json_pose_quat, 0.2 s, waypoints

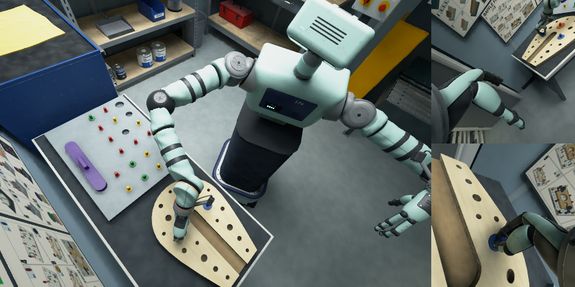R 652 -191 43, 0 0 -100, 100 8 0, 4, tips 13 29 104, 18 46 105, 4 45 105. L 458 307 322, 0 0 -100, -91 42 0, 81, tips 13 10 103, 18 -89 104, 3 -90 105. Base. Camera 743 -134 794, -54 -8 -84, -34 93 13
{"right": {"position": [0.652, -0.191, 0.043], "rotation": [0.001, 0.677, 0.736, -0.001], "gripper": 0.004, "thumb": [0.013, 0.029, 0.104], "index": [0.018, 0.046, 0.105], "middle": [0.004, 0.045, 0.105]}, "left": {"position": [0.458, 0.307, 0.322], "rotation": [0.001, 0.538, -0.843, 0.000], "gripper": 0.081, "thumb": [0.013, 0.010, 0.103], "index": [0.018, -0.089, 0.104], "middle": [0.003, -0.090, 0.105]}, "base": [0.000, 0.000, 0.000]}

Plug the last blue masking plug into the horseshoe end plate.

{"right": {"position": [0.653, -0.191, 0.044], "rotation": [0.001, 0.677, 0.736, -0.002], "gripper": 0.000, "thumb": [0.012, 0.036, 0.101], "index": [0.018, 0.044, 0.104], "middle": [0.004, 0.042, 0.104]}, "left": {"position": [0.459, 0.307, 0.322]}}
